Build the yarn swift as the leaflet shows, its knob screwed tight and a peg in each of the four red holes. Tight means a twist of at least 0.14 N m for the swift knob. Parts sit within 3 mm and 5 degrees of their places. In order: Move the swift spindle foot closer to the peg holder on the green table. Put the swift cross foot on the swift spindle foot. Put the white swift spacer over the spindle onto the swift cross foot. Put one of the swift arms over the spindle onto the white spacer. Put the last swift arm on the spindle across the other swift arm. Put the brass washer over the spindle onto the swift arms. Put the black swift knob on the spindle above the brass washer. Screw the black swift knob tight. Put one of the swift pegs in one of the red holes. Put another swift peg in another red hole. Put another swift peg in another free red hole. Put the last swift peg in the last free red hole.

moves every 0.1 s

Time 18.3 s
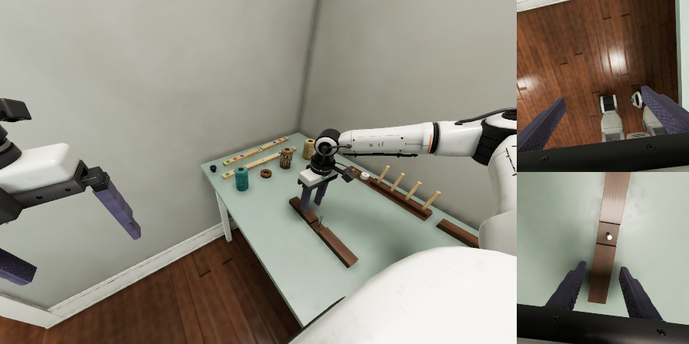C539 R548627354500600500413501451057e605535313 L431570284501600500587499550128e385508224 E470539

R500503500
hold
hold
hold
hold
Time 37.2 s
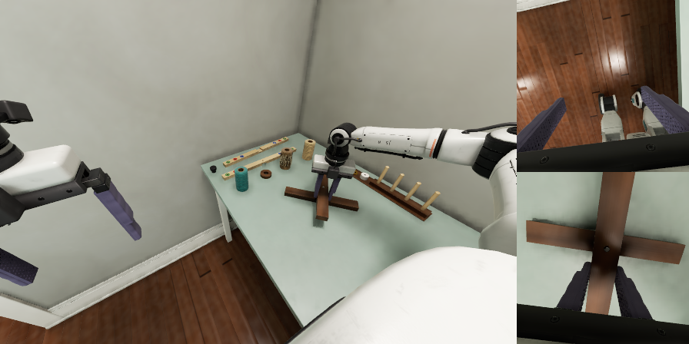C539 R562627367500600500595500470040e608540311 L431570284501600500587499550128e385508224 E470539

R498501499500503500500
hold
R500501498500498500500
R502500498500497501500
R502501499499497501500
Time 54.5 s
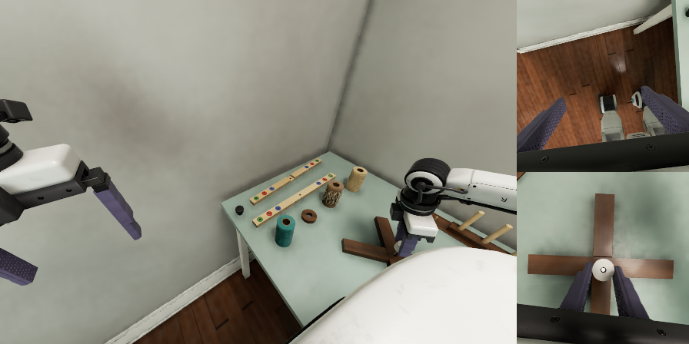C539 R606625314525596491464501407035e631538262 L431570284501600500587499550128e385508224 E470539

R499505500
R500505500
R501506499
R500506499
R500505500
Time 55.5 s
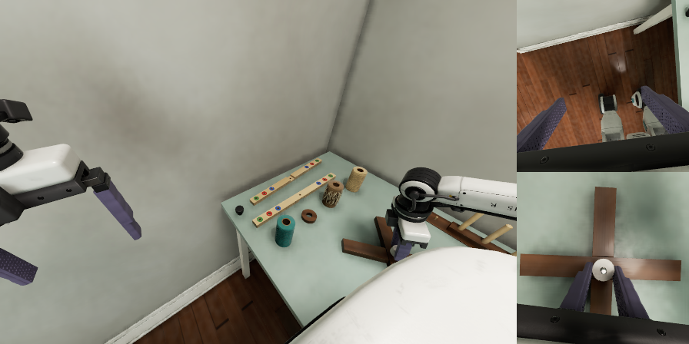C539 R606631314525596491464501407035e631538265 L431570284501600500587499550128e385508224 E470539

R499505501
R500505501
R500505501
R500505500
R500505500
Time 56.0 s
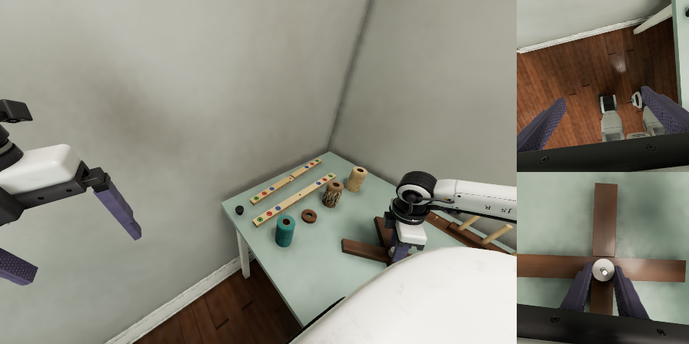C539 R606634314525597491464501407035e631539266 L431570284501600500587499550128e385508224 E470539

hold
R500500500
hold
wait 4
R500500500500500500515
hold
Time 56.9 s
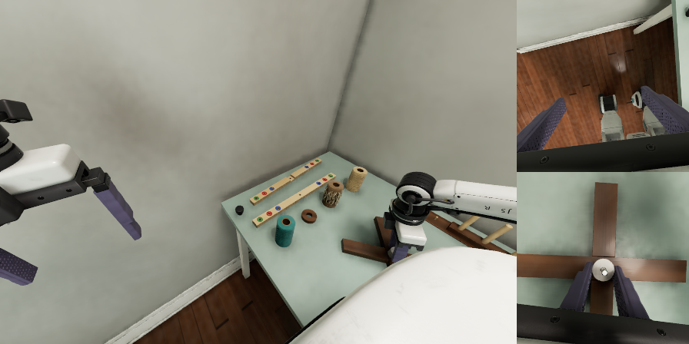C539 R606634314525597491464501407035e631539266 L431570284501600500587499550128e385508224 E470539

hold
hold
hold
hold
R499496501
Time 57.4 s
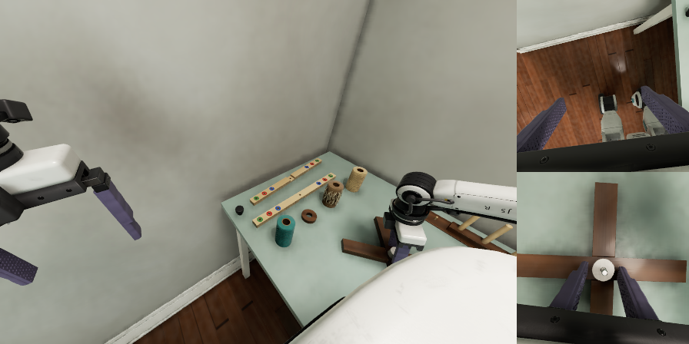C539 R606634314525597491464501407050e631539266 L431570284501600500587499550128e385508224 E470539

R497483503500498499500
R492474509500495499500
R479475521499491499500
R466480531499488499503
R462482534500487499500
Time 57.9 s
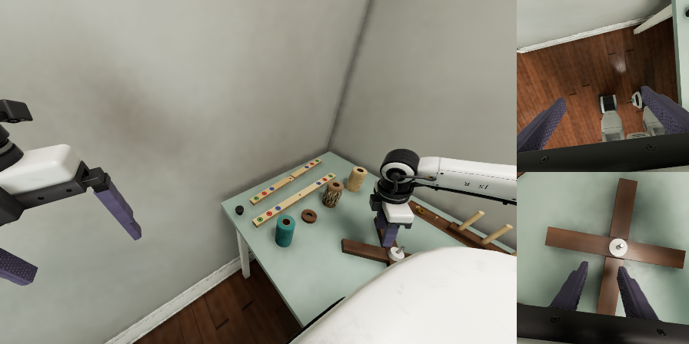C539 R594622325527596495479501402050e629539275 L431570284501600500587499550128e385508224 E470539

R463483534500487499500
R464484534500487499500
R464486535500487499495
R465489536500486499500
R466492537500486499500
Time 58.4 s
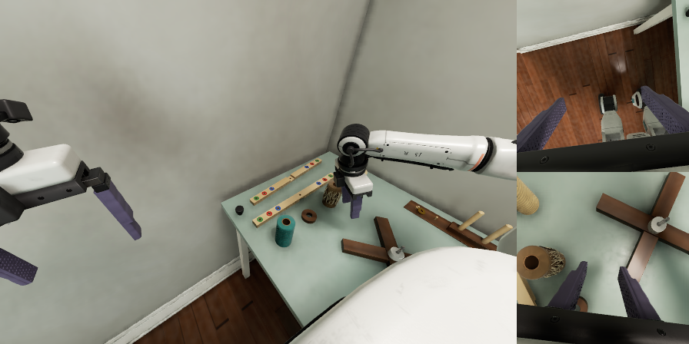C539 R574614344530595502505500400053e617540300 L431570284501600500587499550128e385508224 E470539

R466494539500487499504e470497536 Le500500500
R466496541501487500500
R465497543501487500500
R465499542501487499500
R465501543501486499500
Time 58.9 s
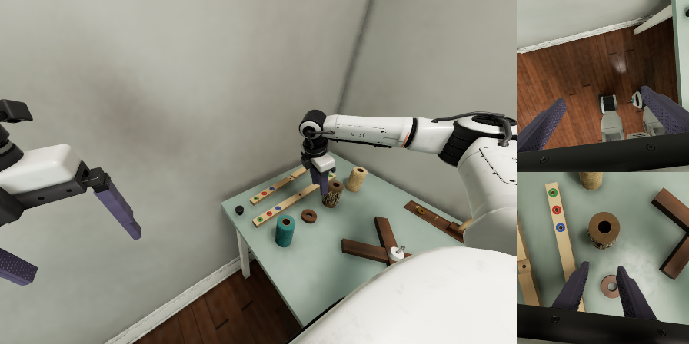C539 R555613368530595509529500404047e598539319 L431570284501600500587499550128e385508224 E470539

R465503543501486499500
R466505544502486500500
R468506545502486500500e459500518
R470507547502487499500
R471511546502487499500
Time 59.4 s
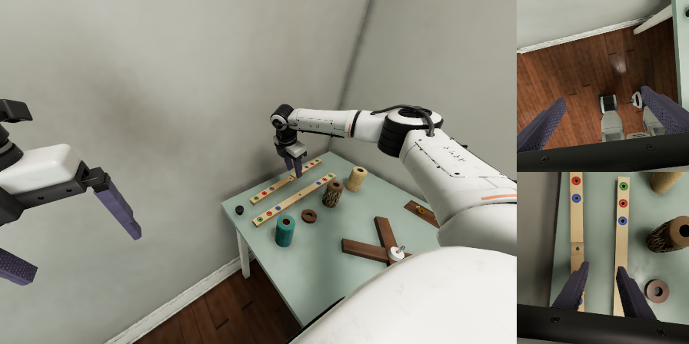C539 R536615393528594517553500415047e574540330 L431570284501600500587499550128e385508224 E470539

R475520538501487500500
R481525529501488500500
R491526516502493500500
R499521505502497500500
R502512501
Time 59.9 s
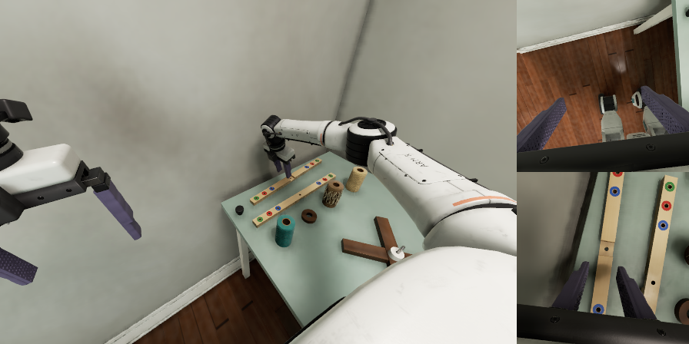C539 R529627403526594522564500423047e559546332 L431570284501600500587499550128e385508224 E470539

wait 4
R501500500
hold
R501500500
hold
hold
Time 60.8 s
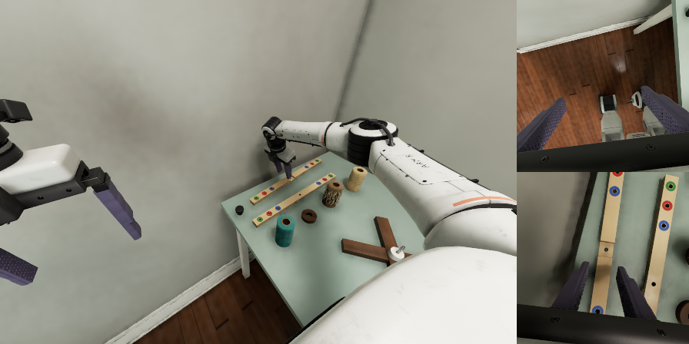C539 R530627403526594522564501423047e559547332 L431570284501600500587499550128e385508224 E470539

R502510499
R503519499
R503522499
R502521500
R502518500
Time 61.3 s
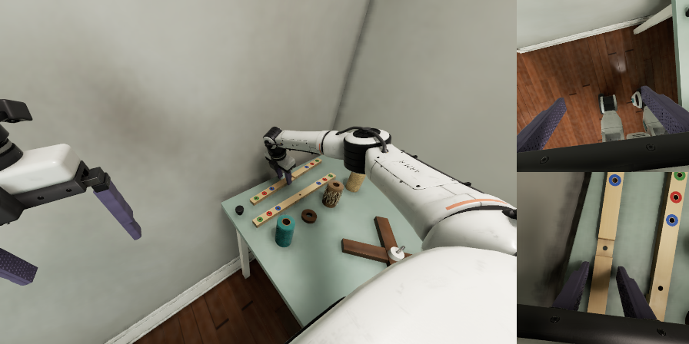C539 R531637403526594522564500423047e558551332 L431570284501600500587499550128e385508224 E470539

R502514500
R500508501
R500502501
hold
R500499500500501500460
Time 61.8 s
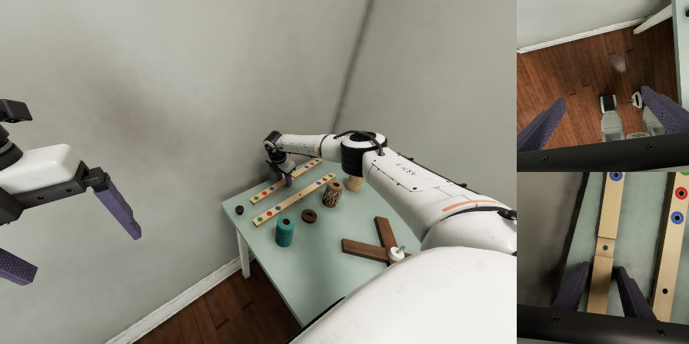C539 R532640403526594522564500423047e557553331 L431570284501600500587499550128e385508224 E470539

R500500500500501500460
R500500500500500500460
hold
hold
R500500499500500500471
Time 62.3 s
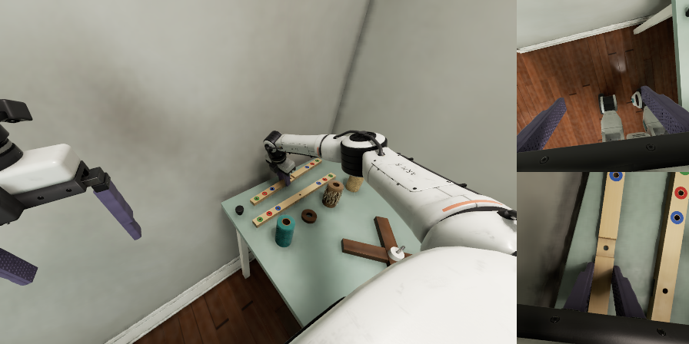C539 R532640403526594522564501423030e557553331 L431570284501600500587499550128e385508224 E470539

hold
R500500500
hold
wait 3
R500487500
R500474499
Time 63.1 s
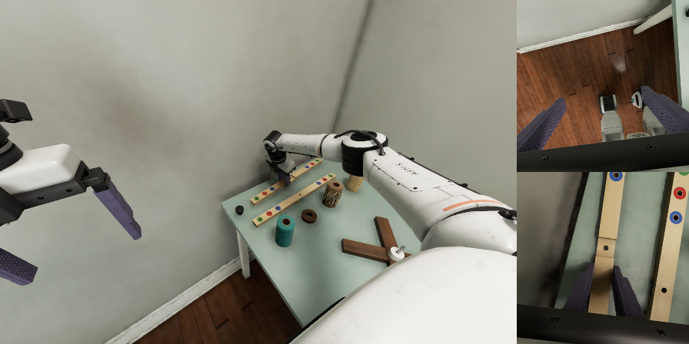C539 R531638402526594522564501423030e558552331 L431570284501600500587499550128e385508224 E470539

R503466496
R507462490
R510457484
R514454479
R519459473
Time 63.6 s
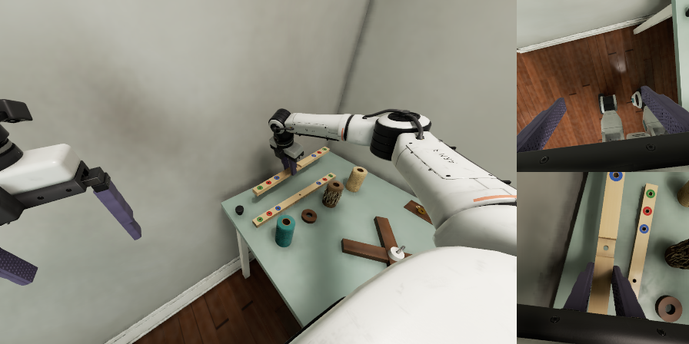C539 R536616396526594523564501423030e573541330 L431570284501600500587499550128e385508224 E470539

R524467467
R528477463
R531485460
R532491457
R533494456
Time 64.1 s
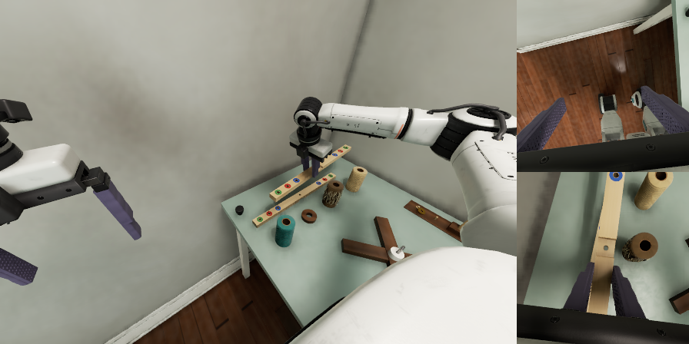C539 R551604375525594523564502423030e597537319 L431570284501600500587499550128e385508224 E470539

R532498457499504500500
R530501460499509500500
R527502465498514499500
R525502470498517499500
R524502473499518500500
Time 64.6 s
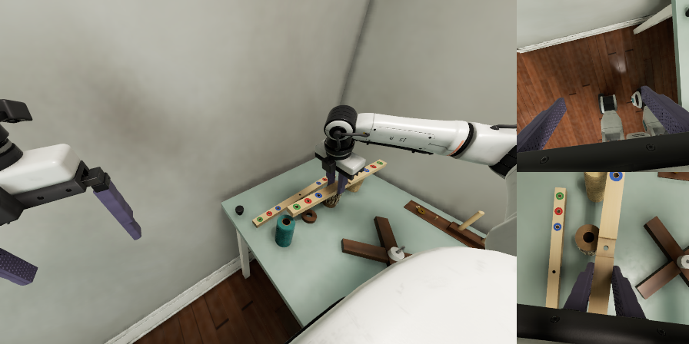C539 R567604355529594517548501412030e612538306 L431570284501600500587499550128e385508224 E470539

R524501473500518500500
R524501472500518499500
R524501472500518499500
R524500471499518500500
R523501470499518500500
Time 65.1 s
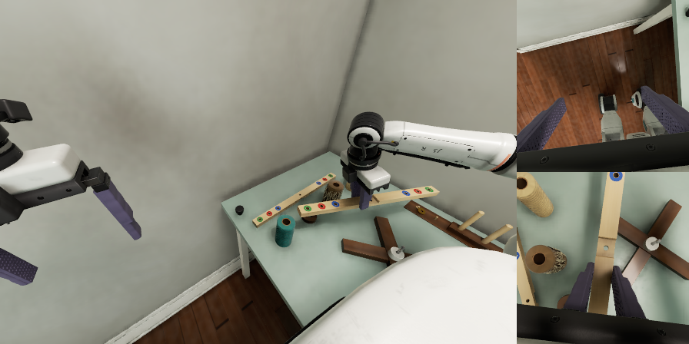C539 R581605339533594506515501401030e621539294 L431570284501600500587499550128e385508224 E470539

R523503471500518499500e512504475
R522504471500518499500e512506474
R521504470499518500500e511505472
R521505470499517500500e510504471
R518515474500512500500
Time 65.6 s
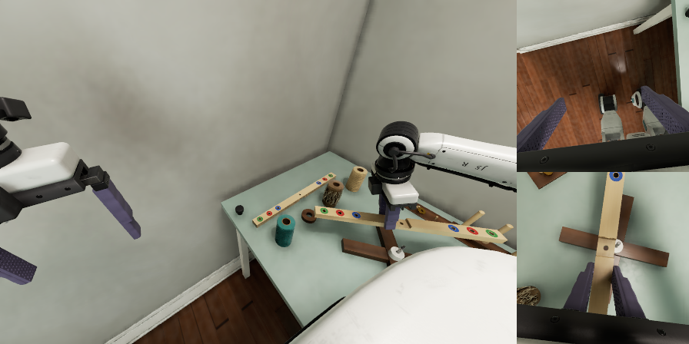C539 R593607322533594494480500402030e628542279 L431570284501600500587499550128e385508224 E470539

R515525480500507499500
R510525489
R503520497500501500500
R500511500
R500503500
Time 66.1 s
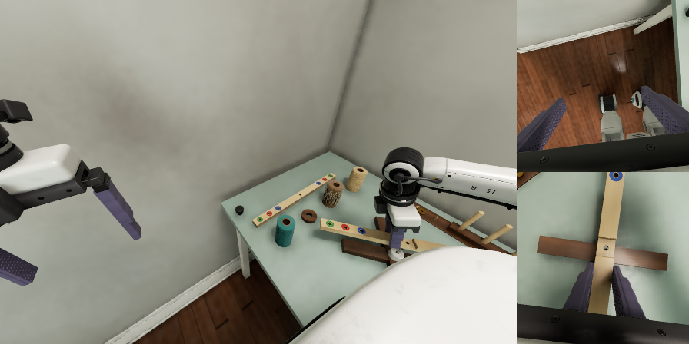C539 R597619317533594491473501404030e630541273 L431570284501600500587499550128e385508224 E470539

R500500500
hold
hold
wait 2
R499499501
hold
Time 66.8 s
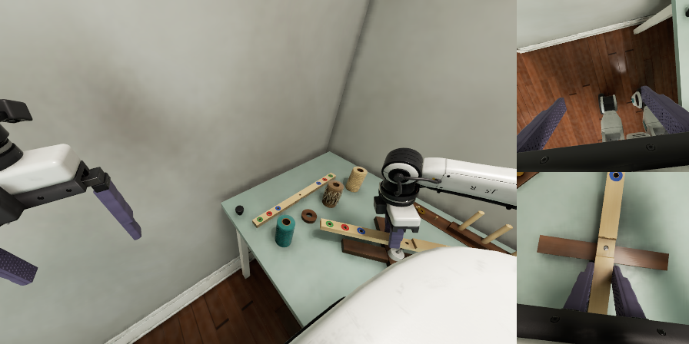C539 R597619317533594492473501404030e630541273 L431570284501600500587499550128e385508224 E470539

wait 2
R500500499
R500503499
R499505499
R499505499
R500504499
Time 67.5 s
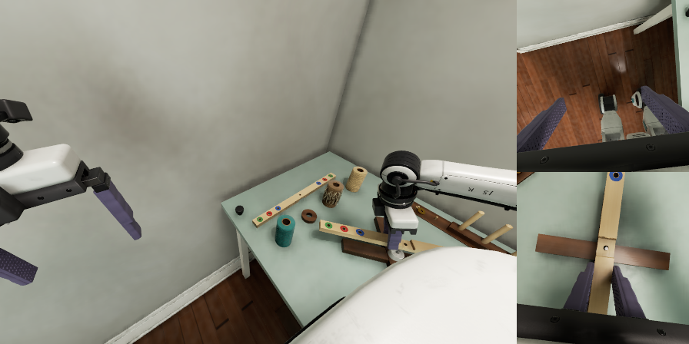C539 R597620317533594492473501404030e629541274 L431570284501600500587499550128e385508224 E470539

R500499500
hold
hold
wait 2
R500500500
hold
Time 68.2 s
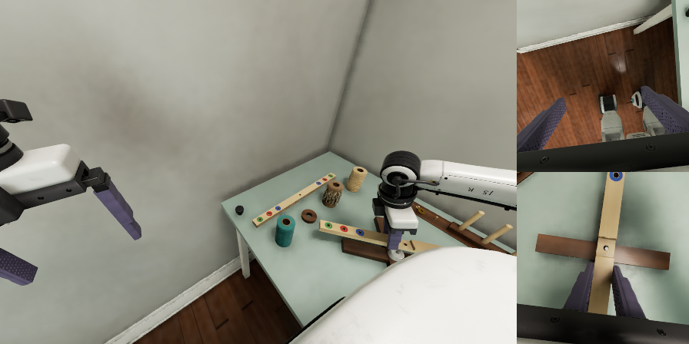C539 R597620317533594492473501404030e629541274 L431570284501600500587499550128e385508224 E470539

R500497499
R500492498
R499493499
R499497500
hold
